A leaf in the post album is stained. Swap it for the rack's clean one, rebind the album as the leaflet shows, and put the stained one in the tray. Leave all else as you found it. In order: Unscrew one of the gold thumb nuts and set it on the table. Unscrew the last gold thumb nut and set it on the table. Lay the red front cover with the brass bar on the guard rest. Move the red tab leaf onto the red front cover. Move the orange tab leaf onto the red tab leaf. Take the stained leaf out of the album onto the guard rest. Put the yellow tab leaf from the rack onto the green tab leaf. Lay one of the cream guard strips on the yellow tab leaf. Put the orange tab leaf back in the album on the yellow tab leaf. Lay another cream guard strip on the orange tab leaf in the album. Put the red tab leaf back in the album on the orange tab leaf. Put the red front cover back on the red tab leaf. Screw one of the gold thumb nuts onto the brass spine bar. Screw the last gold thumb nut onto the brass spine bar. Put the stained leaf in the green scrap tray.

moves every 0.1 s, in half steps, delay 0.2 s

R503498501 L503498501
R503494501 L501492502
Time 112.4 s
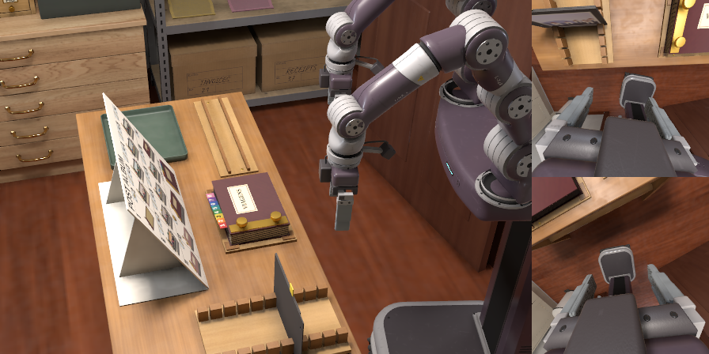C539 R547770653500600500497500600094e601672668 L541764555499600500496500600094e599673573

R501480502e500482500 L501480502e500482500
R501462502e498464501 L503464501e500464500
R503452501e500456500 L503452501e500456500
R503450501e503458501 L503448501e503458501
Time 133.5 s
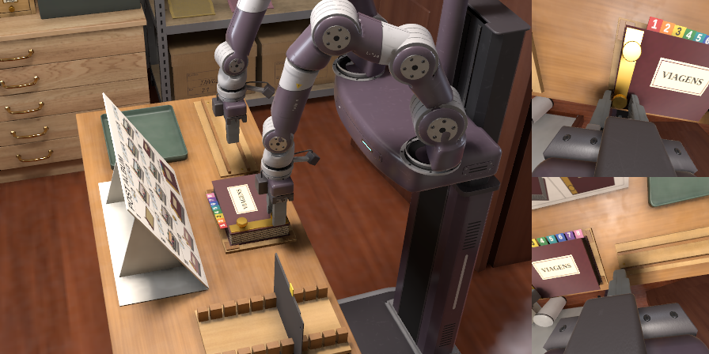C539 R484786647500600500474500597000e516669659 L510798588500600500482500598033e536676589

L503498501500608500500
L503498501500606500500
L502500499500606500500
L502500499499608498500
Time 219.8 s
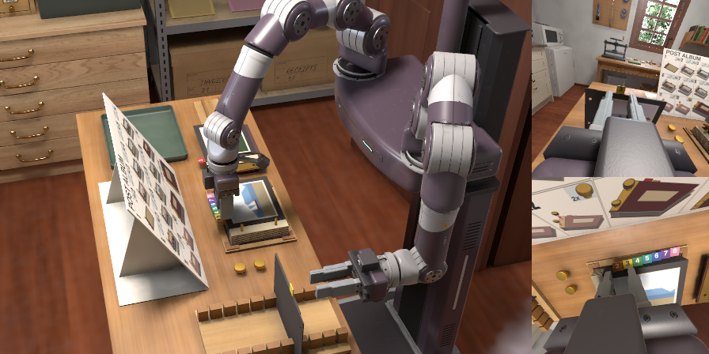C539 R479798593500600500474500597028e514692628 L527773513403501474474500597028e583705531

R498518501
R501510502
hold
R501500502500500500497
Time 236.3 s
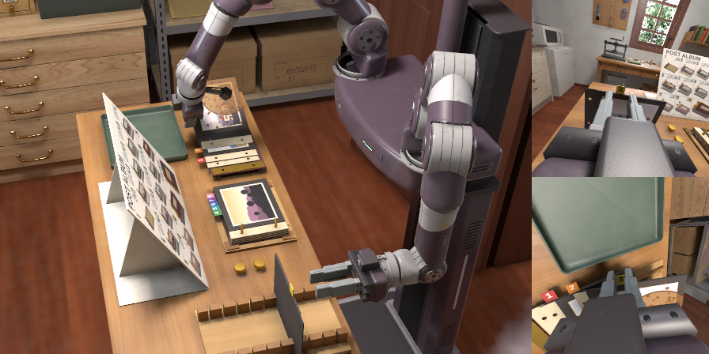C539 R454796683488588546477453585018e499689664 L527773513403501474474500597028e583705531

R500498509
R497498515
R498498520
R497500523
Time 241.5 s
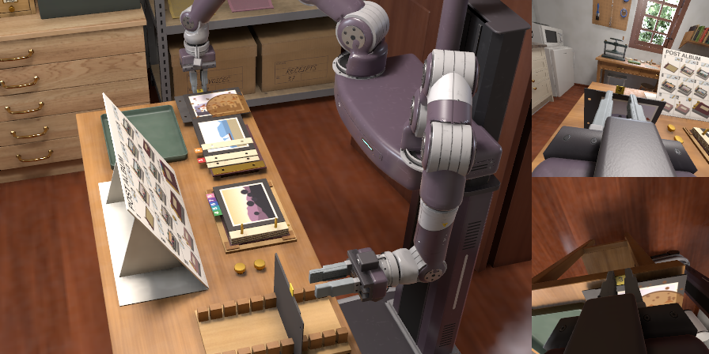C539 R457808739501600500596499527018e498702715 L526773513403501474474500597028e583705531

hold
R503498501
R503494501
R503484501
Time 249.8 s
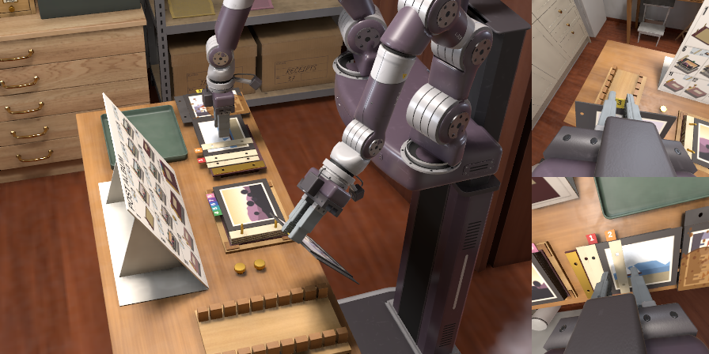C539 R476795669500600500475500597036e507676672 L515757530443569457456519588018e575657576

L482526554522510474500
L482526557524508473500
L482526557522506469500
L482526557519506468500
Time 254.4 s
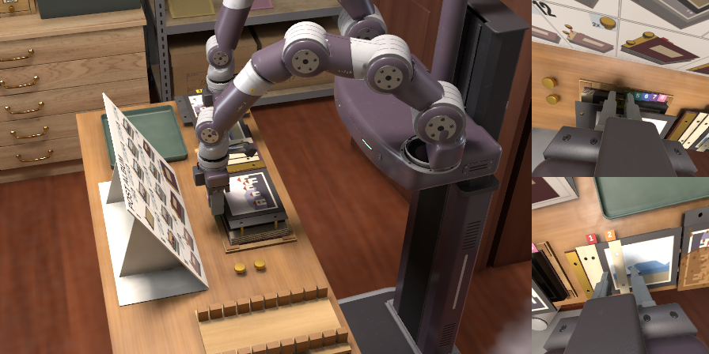C539 R476795670500600500475500597036e507675672 L475798596501600500473500596018e523691593

hold
L503498501
hold
L503498501
L503498501
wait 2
L503502501
L503508501
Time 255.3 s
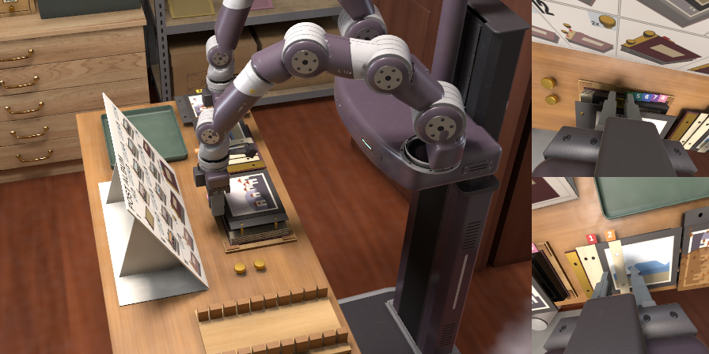C539 R476795670500600500475500597036e507675672 L476799596501600500474500596018e523692593

L503512501
L503514501
L503514501
L501514502
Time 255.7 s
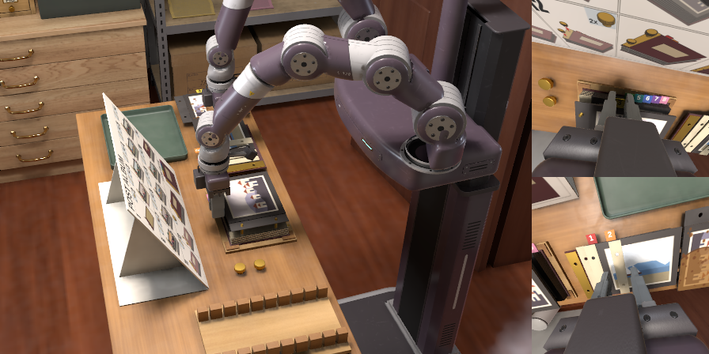C539 R476795670500600500475500597036e507675672 L476801596501600499473501596018e523693593

L500512500
L502510499
hold
hold
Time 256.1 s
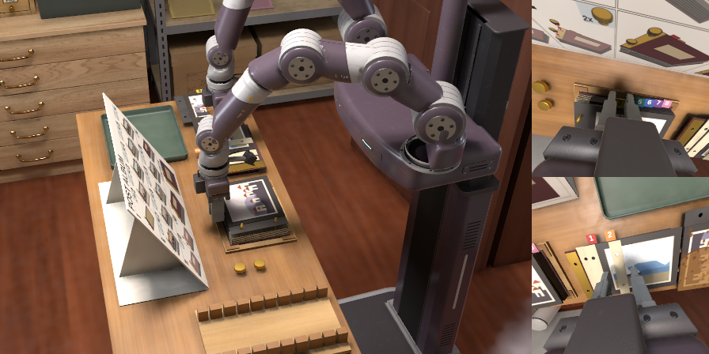C539 R476795670500600500475500597036e507675672 L475804596501600500474500596018e522695593

hold
L504500500498500501514
R502498499 L504500500498500501510
L502500499
hold
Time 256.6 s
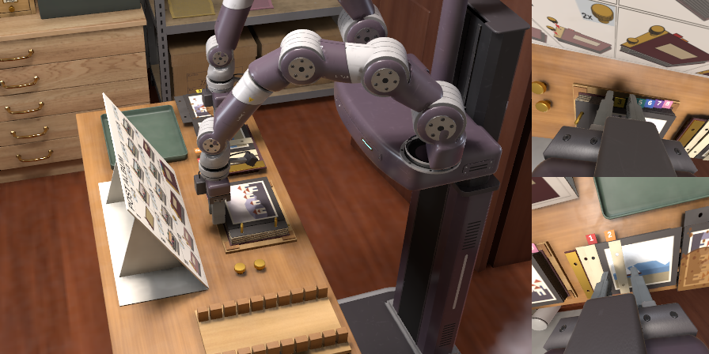C539 R476795670500600500475500597036e507675672 L476805596500600500473500596032e522696593

L502492499
L502482499
L505476501
L512478505
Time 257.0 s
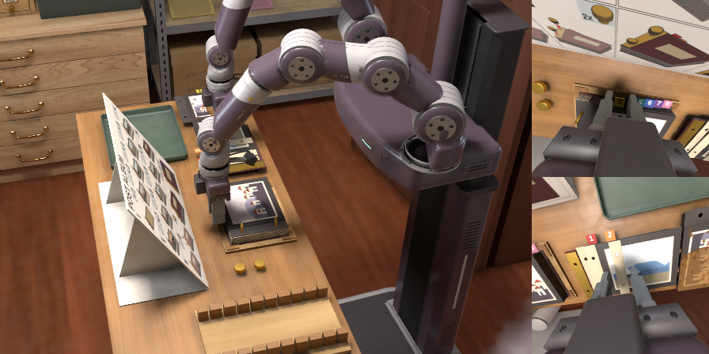C539 R476795670500600500475500597036e507675672 L476804596500600500473500596028e522695593

L519478510
L530474515
L535472517
L531478514
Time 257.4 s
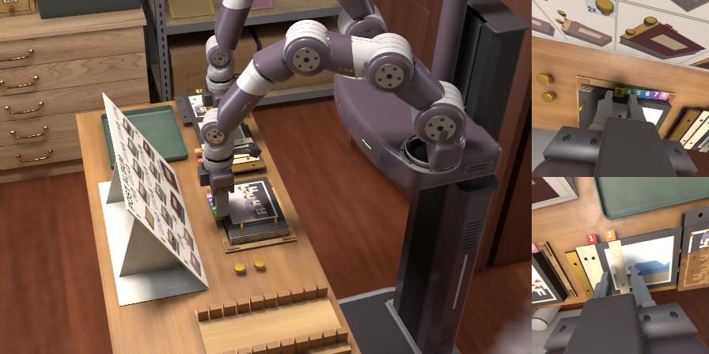C539 R476795670500600500475500597036e507675672 L478799598500600500473500596028e524691594

L519484510500500500500
L508492502
hold
hold
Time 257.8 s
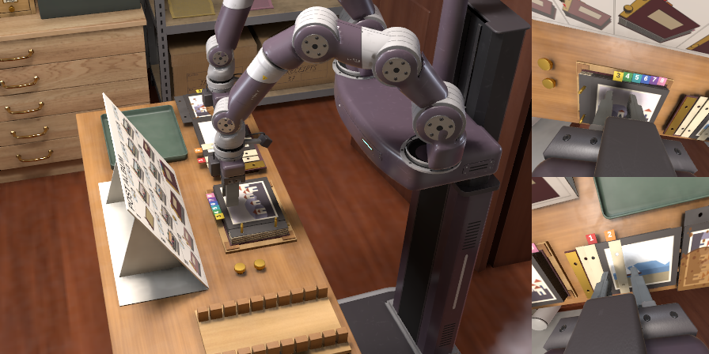C539 R476795670500600500475500597036e507676672 L483795601500600500473500596028e528685596

hold
hold
R507506500
R512518500
R516526500 L502488499
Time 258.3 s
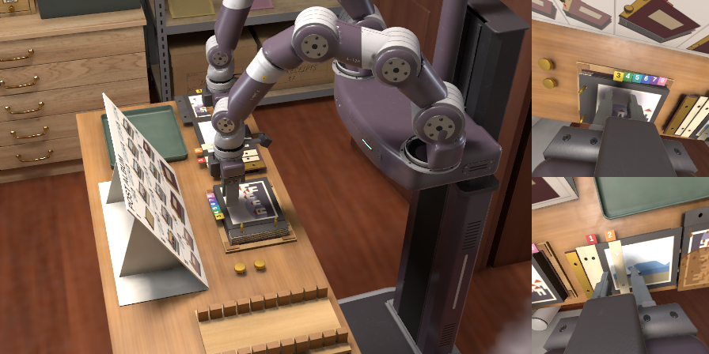C539 R476795670500600500475500597036e507675672 L483795601500600500473500596028e528685596

R519530501 L502478499
R514526501 L503482494
R507520500 L502488483
R504516500 L501494465
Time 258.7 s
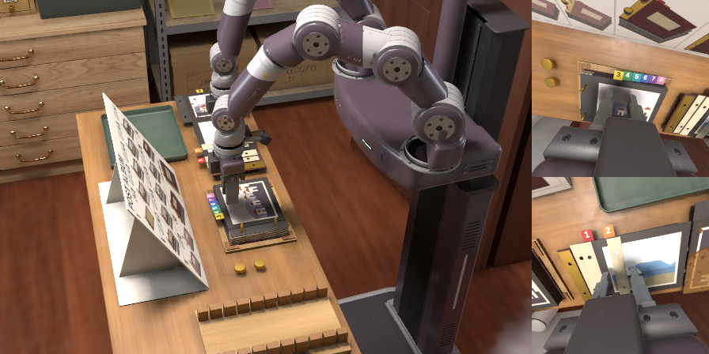C539 R479800670500600500475500597036e505679672 L483793601500600500473500596028e529683596

R503514498 L503496450500500500496
L515496438
R502500499500500500492 L530496432500500500492
L544494424
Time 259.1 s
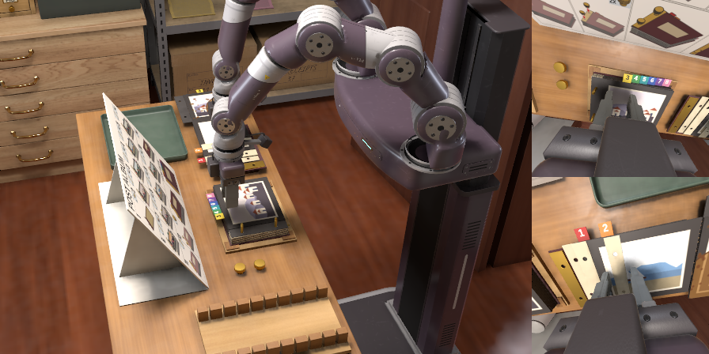C539 R480804670500600499475500597036e503682672 L483791595500600500473500596028e529682592

R504496500 L552492417500500500494
R504488500 L557494410
R502480499 L556494408499500498496
R502476499502500499492 L557494410
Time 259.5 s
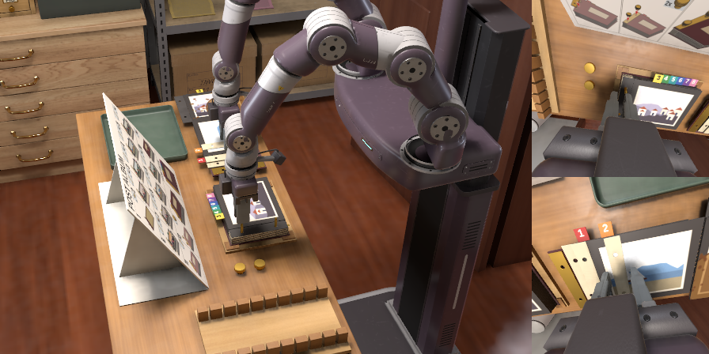C539 R480805670500600499475501597036e503682672 L492790577500600501474499596012e534678582

R500478500 L555494411497500499497
R502486499500500500492 L548494422
L539496436
R501498502500500500495 L529496454
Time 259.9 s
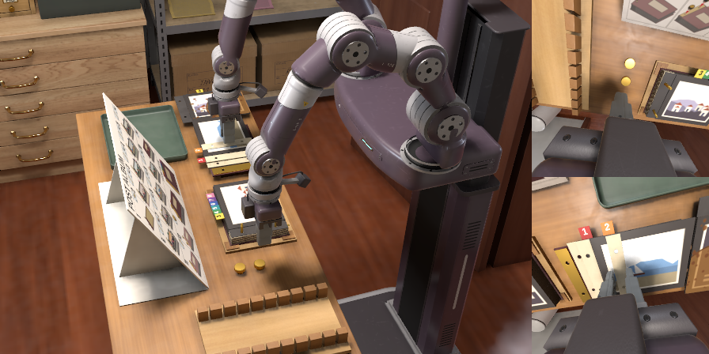C539 R480801670500600500475500597021e505679672 L504790557500600501474499596000e540674570

R501500502 L520496470500500500500
R501500502500500500497 L510498485
hold
L503498501
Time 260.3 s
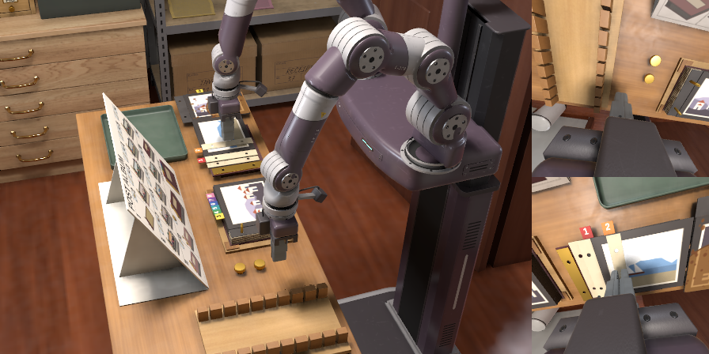C539 R480800670500600500475500597005e506679672 L511789547500600500474500596000e544673564

hold
R503498501501500502536
hold
R502498499
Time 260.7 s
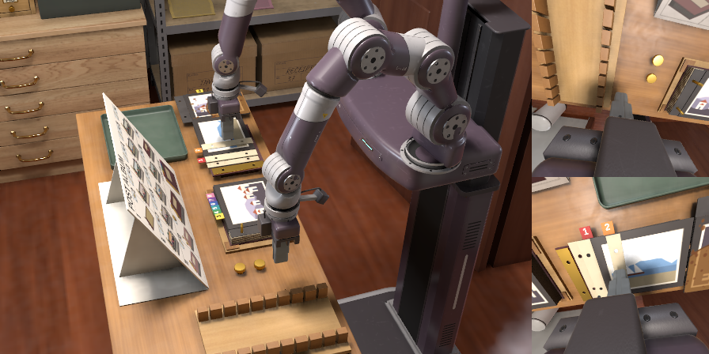C539 R480800670500600500475500597000e505679672 L511789546500600500474500596000e545673563

hold
R503500501
R501508502
R501514502
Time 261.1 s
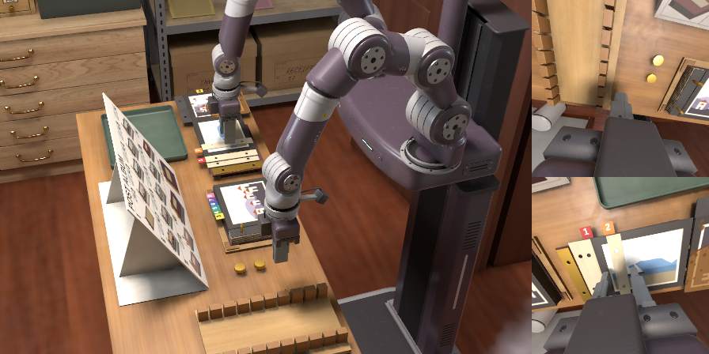C539 R480800670500600500475500597036e506679672 L511789546500600500474500596000e545673563

R500516500
R502514499
R503512501
R503512501
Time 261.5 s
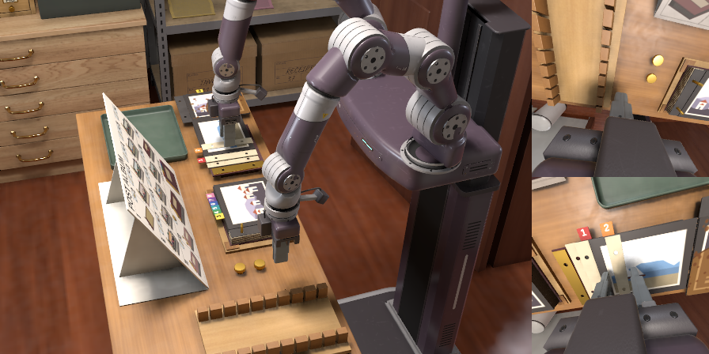C539 R479803670500600500475500597036e504681672 L511789546500600500474500596000e545673563

hold
hold
R503500501500502500492
hold
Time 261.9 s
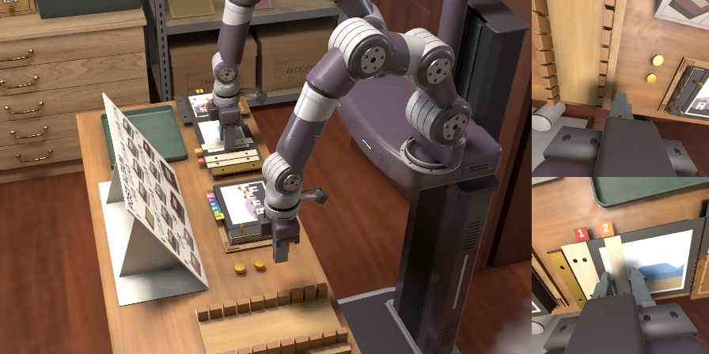C539 R480805670500600500475500597036e503683672 L511789546500600500474500596000e545673563

hold
hold
hold
R501500502500500500492
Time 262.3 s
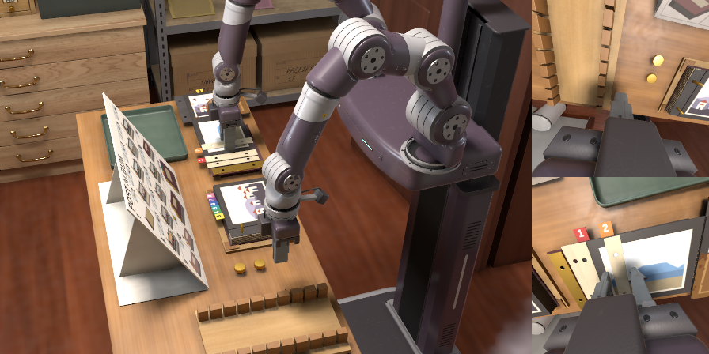C539 R480805670500600500476500597036e503683672 L511789546500600500474500596000e545673563

hold
R501500502500500500492
hold
R501500502500500500492
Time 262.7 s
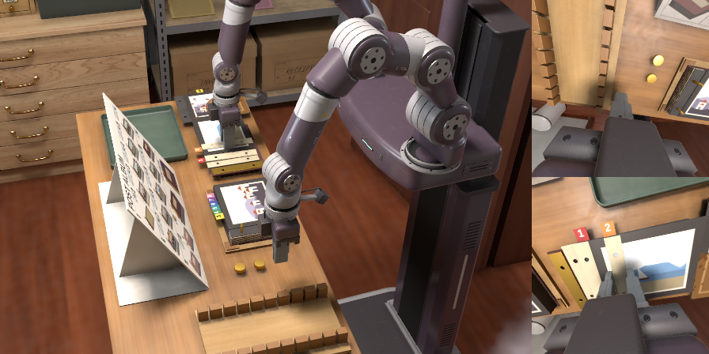C539 R480805670500600500475500597024e503683672 L511789546500600500474500596000e545673563

hold
hold
R501494502
R501488502
R502482499
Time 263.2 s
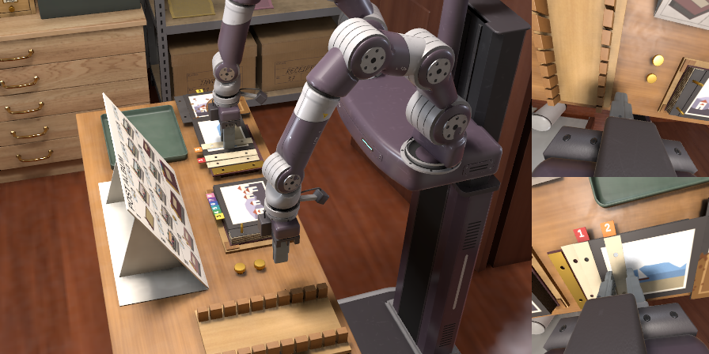C539 R480805670500600500475500597023e503683672 L511789546500600500474500596000e545673563

R502480499
R503480501
R503484501
hold
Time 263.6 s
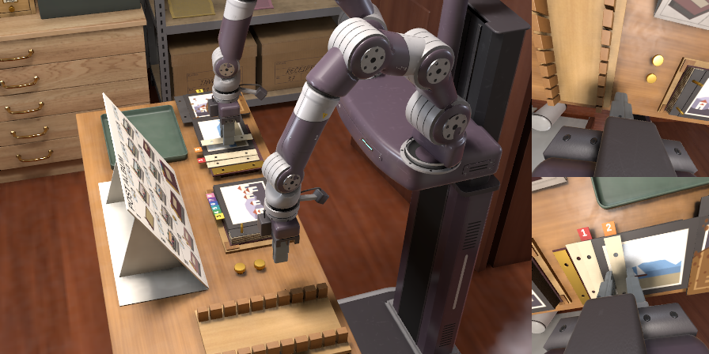C539 R480802670500600500475500597023e505680672 L511789546500600500474500596000e545673563

hold
hold
R503492489
R507486473500498500500
R514480455499496498500
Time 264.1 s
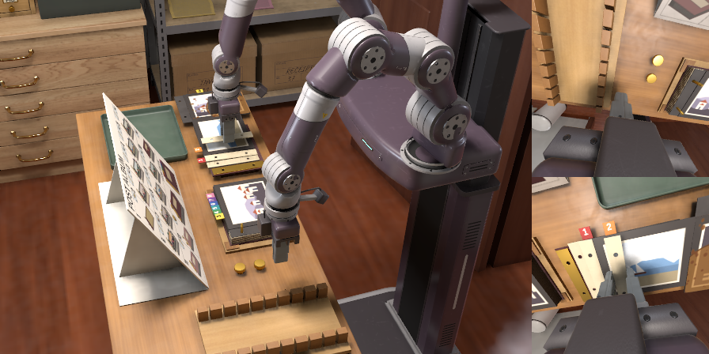C539 R480800670500600500475500597023e505679672 L511789546500600500474500596000e545673563

R517478437499496498500
R520480422499498498500
R523486411
R524492405
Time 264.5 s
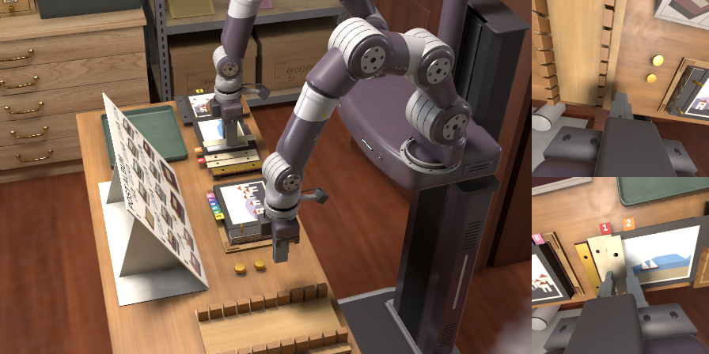C539 R481797662500600500474500596023e509676666 L511789546500600500474500596000e545673563

R524496405
R523498404
R525500403
R523500404
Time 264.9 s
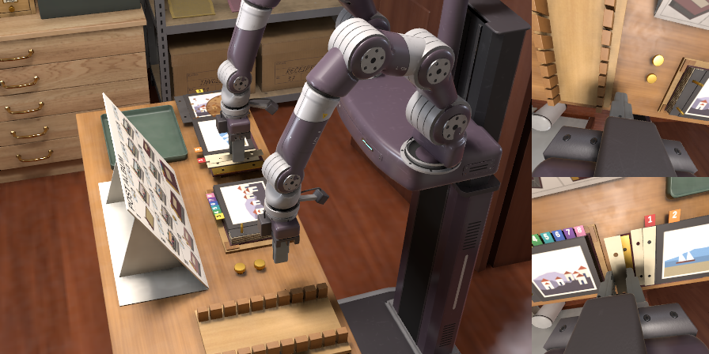C539 R486795643501600501473499596023e514675653 L511789546500600500474500596000e545673563

R524500405
R523498404
R524498405
R523500415
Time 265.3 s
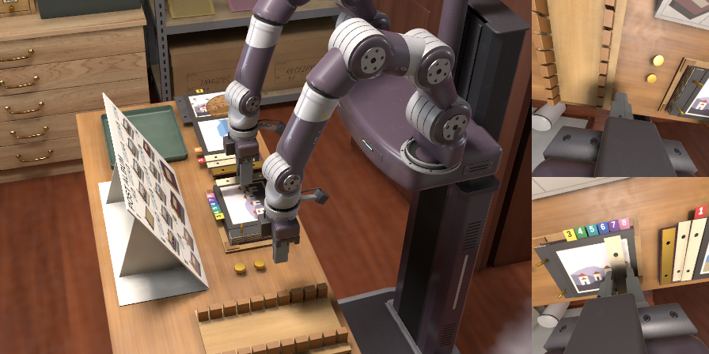C539 R492795618501600501473499596023e518678640 L511789546500600500474500596000e545673563

R520500426
R515500445
R510500465
R504498484
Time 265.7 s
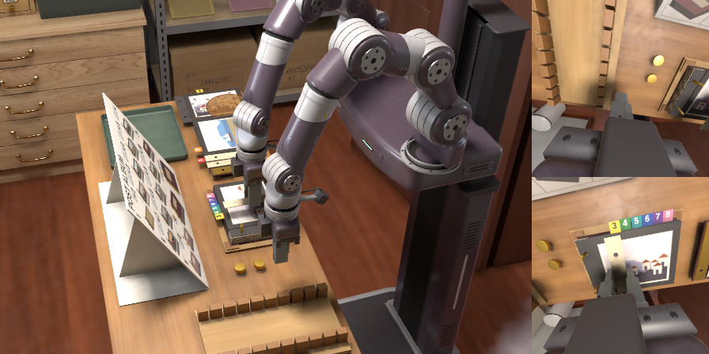C539 R496795601501600501473500596023e523682630 L511789545500600500474500596000e545673563

R501498497500500500500
hold
R501498502
hold
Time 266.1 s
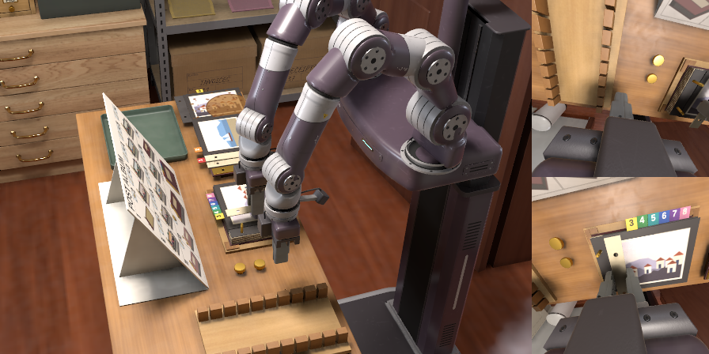C539 R498795594501600500473500596023e524683628 L511789545500600500474500596000e545673563

R504500495
R506500490
R508500482
R509502476
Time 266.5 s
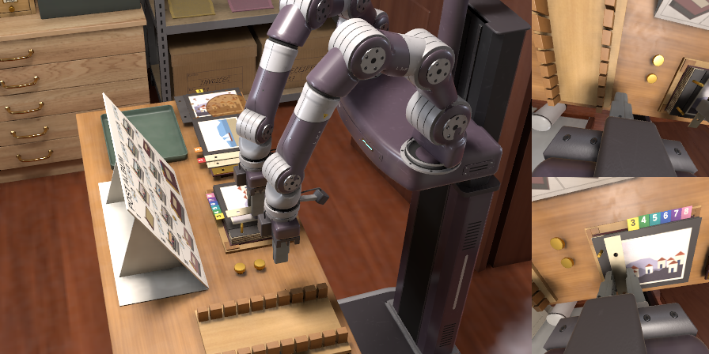C539 R498795593501600500473500596023e524684627 L511789546500600500474500596000e545673563

R509502476498500501500
R507502480
R505502488
R504502495
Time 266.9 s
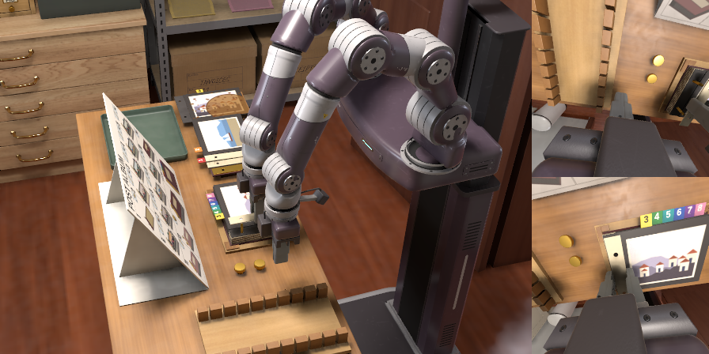C539 R500796588501600500473500596023e525685624 L511789545500600500474500596000e545673563

R502504499
R501506502
R501506502
R501504502
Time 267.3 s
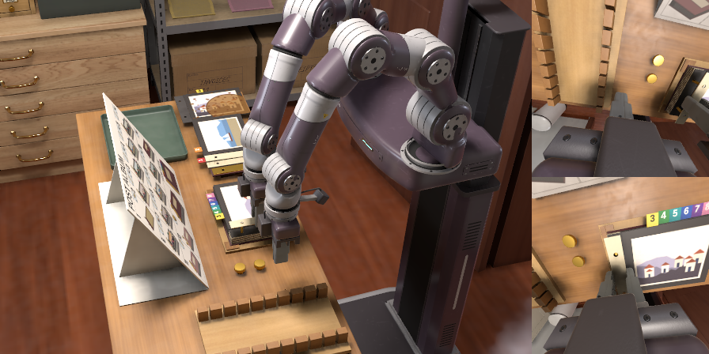C539 R500797586501600500473500596023e525687623 L511789546500600500474500596000e545673563

R501502502
hold
hold
R502504503
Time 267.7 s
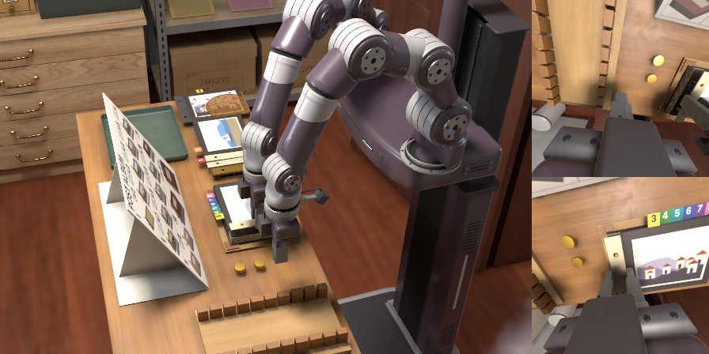C539 R500798586501600500473500596023e525688623 L511789546500600500474500596000e545673563

R502510503
R501514502
R501514502
R502512503
R502512503
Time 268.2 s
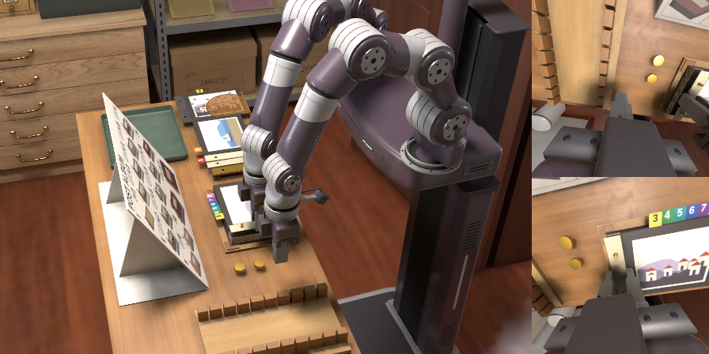C539 R500800586501600500473500596023e525689622 L511789546500600500474500596000e545673563

hold
R501500502
hold
hold
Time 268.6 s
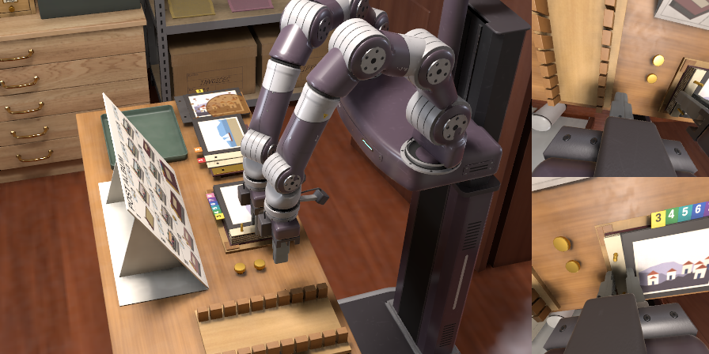C539 R500803586501600500473500596023e524691621 L511789546500600500474500596000e545673563

R501498502501500502515
R501498502501500502511
hold
hold
R501492502
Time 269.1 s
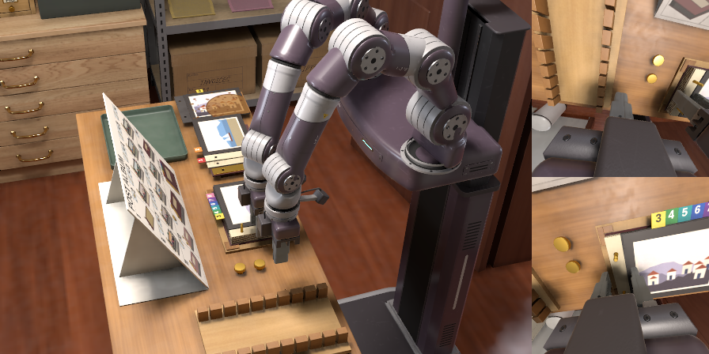C539 R500803586500600500473500596036e524691621 L511789546500600500474500596000e545673563

R501484502
R500476504
R499474510
R496472516
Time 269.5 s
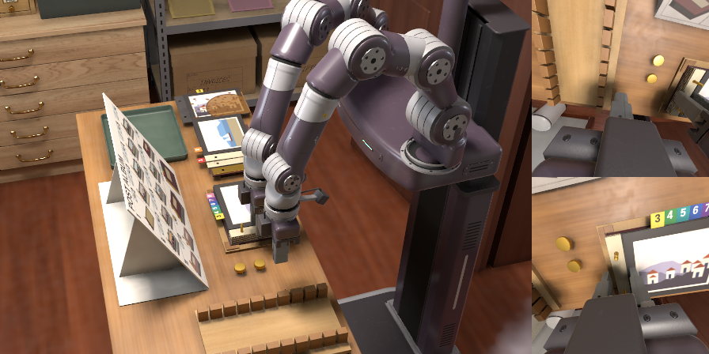C539 R500801586500600500473500596034e525690622 L511789546500600500474500596000e545673563

R492472523
R489480534
R485490546
R477496561500500500503
